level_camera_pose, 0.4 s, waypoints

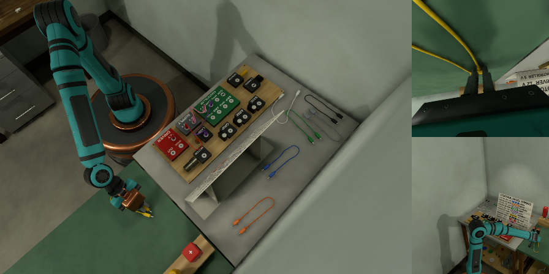R -316 1014 182, 56 74 -37, 55 0 83, 11. Camera 1019, -6 90 43, 100 7 0
R421753296556574463555500583011

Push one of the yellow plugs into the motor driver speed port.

R421751296556574463555500583000
